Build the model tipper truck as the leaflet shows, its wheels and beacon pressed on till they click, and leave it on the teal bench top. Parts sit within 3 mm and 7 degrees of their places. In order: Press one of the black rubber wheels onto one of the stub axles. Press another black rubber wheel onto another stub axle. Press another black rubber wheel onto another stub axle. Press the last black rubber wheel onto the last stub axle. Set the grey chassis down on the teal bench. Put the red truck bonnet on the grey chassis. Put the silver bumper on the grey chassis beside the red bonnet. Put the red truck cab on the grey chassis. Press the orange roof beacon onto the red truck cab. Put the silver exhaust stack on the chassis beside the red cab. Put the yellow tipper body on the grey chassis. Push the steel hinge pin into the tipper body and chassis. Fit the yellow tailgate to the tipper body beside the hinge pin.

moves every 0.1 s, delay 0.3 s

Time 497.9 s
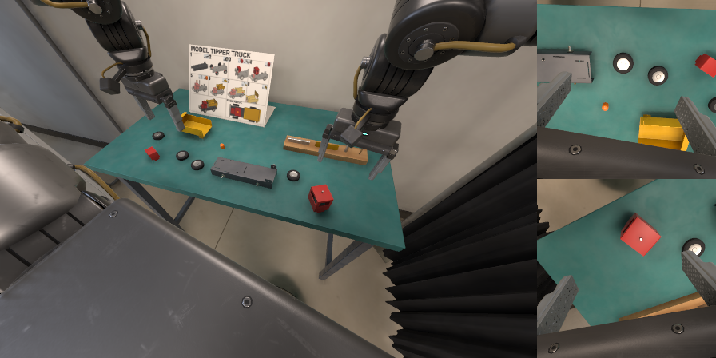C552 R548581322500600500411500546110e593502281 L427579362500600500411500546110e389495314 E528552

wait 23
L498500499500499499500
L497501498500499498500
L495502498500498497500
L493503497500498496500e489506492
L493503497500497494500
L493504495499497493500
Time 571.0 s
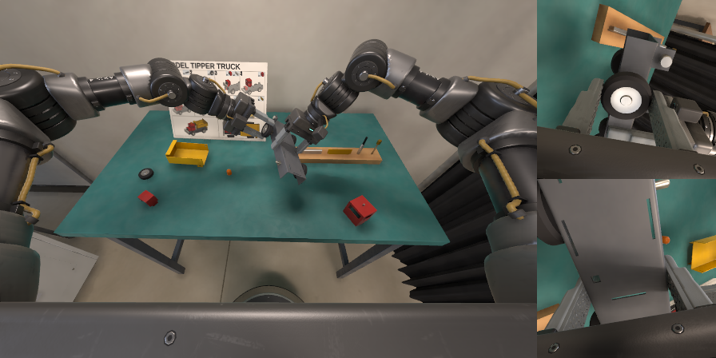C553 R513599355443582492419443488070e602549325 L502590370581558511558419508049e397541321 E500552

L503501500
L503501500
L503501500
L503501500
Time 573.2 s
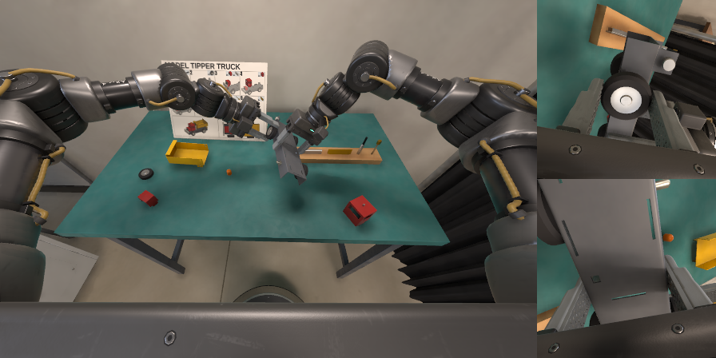C553 R514600355444582492418443491070e603549324 L505593371581558511557418508049e400543322 E500552

L497497499
L497497499
L498497499
hold
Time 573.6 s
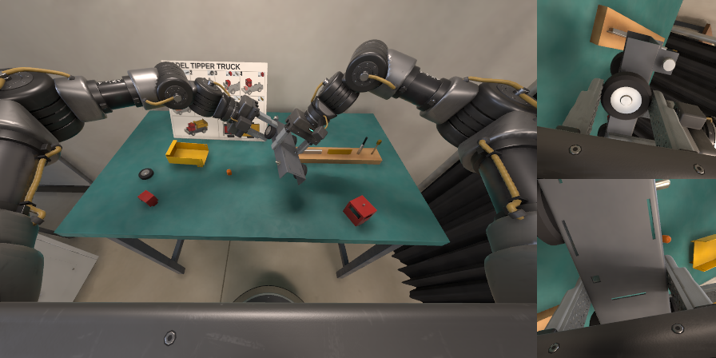C552 R513600355443582492419443489070e602549325 L504592371581558512558419508049e399543322 E500552

R501500500
hold
hold
L501500499500500500527
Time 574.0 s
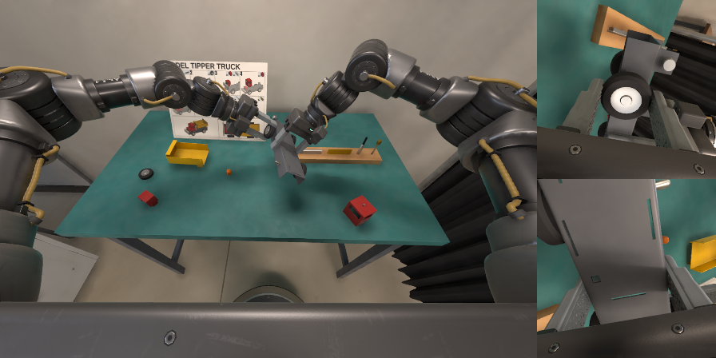C553 R513599355443582492419442488070e602549325 L504591371580558511558419508049e398542322 E500552

L503501499
hold
hold
hold
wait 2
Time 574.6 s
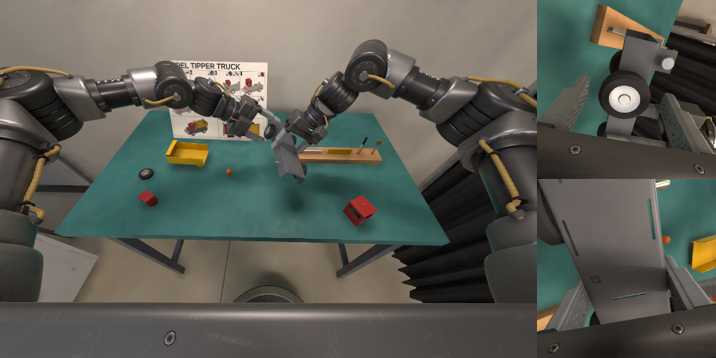C553 R513600355443582492419443489070e602549325 L504592370580558512558419508076e399542322 E500552

L500500500
L499499500500500500506
L493495499
L486490497
L477484496
L469480495
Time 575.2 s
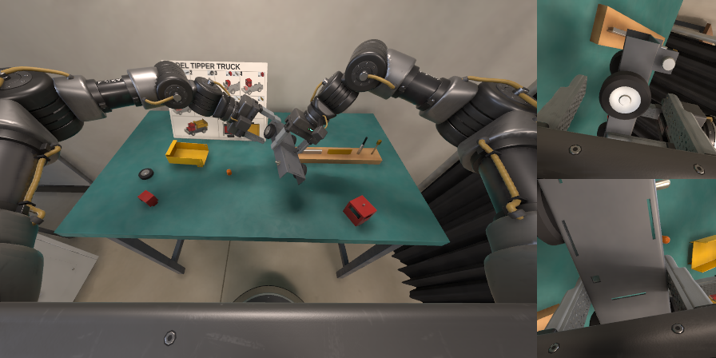C553 R513599355443582492419443489070e602549325 L504591370580558511558419508082e398542322 E500552

L461479495499500501500
L456482494499500504500
L452490494498499507500e475480480
L450498495497499510500
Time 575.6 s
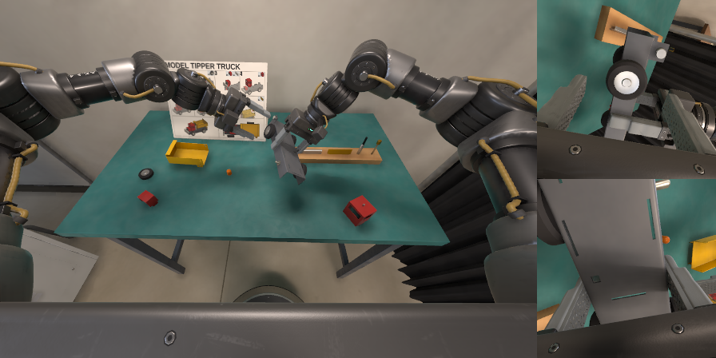C553 R513599355443582492419443489070e602549325 L492584369580559512558419508082e389538317 E500552

L448507495497498512500
L449512496497498513500
L450514496497498514500
L450514496496498515500
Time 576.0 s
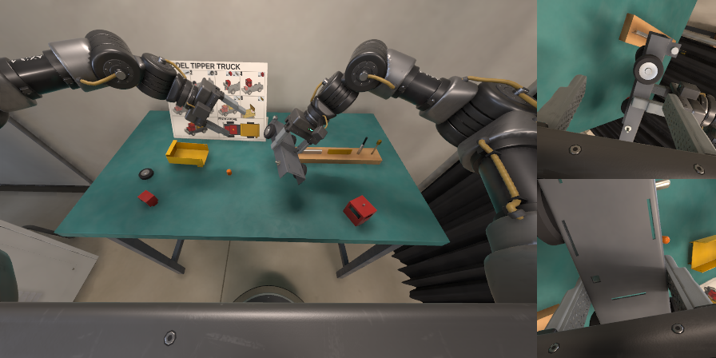C552 R513599355443582492419443489070e602549325 L472583367572568511567427512082e380531309 E500552

L450515495496498515500e495484491
L450516496497498515500
L449515496497498515500
L448515496496497514500
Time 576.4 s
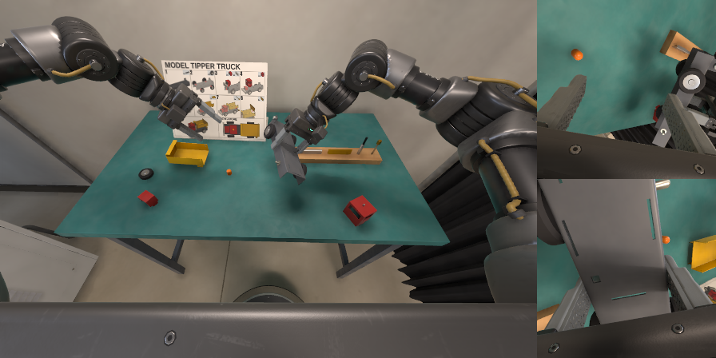C553 R513600355443582492419443489070e602549325 L453589365558581510579441517082e377526304 E500552

L448514495496497514500
L446514495497498515500e499489494
L447513495497498515500
L447512495497498515500
